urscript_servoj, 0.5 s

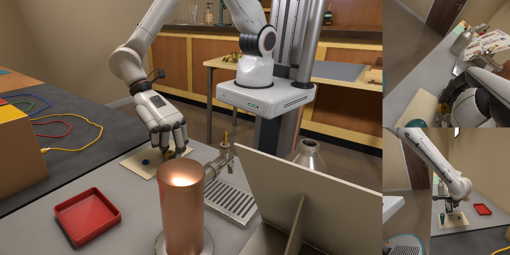R joints 2 37 100 23 71 -149, 569 109 25, 0 0 -100, -17 98 0, 21, tips 22 43 176, 34 86 178, 9 86 178, -15 61 79, -31 60 72. Torso joints 530. Base. Camera 888 642 415, -54 -71 -45, -79 61 -2
servoj([0.0350, 0.6419, 1.7475, 0.4040, 1.2350, -2.6040])
rq_move(215)
set_thumb([0.022, 0.043, 0.176])
set_index([0.034, 0.086, 0.178])
set_middle([0.009, 0.086, 0.178])
set_ring([-0.015, 0.061, 0.079])
set_little([-0.031, 0.060, 0.072])
set_torso([0.530])
set_base([0.000, 0.000, 0.0000])

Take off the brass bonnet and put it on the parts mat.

servoj([0.0324, 0.6453, 1.7393, 0.3918, 1.2470, -2.6098])
rq_move(204)
set_thumb([0.022, 0.040, 0.177])
set_index([0.034, 0.089, 0.178])
set_middle([0.009, 0.089, 0.178])
set_ring([-0.014, 0.061, 0.079])
